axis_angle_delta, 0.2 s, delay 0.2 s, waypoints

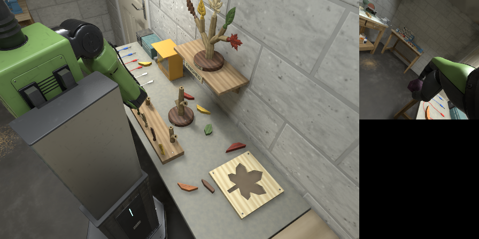R 444 -246 294, 30 -10 -95, 94 -16 31, 20, tips 15 22 124, 15 70 125, 6 45 63, -10 43 55. Base. Camera -542 124 986, 40 -50 -77, -78 -63 0

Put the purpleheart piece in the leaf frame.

position: 0.1 0.0 -0.1; rotation: 0.15 0.86 -0.48 0.1; gripper: 0.5; thumb: 0.1 1.2 -0.2; index: 0.3 -1.1 -0.3; middle: 0.0 0.0 0.0; ring: 0.0 0.0 0.0
base: -0.3 0.0 -3.7
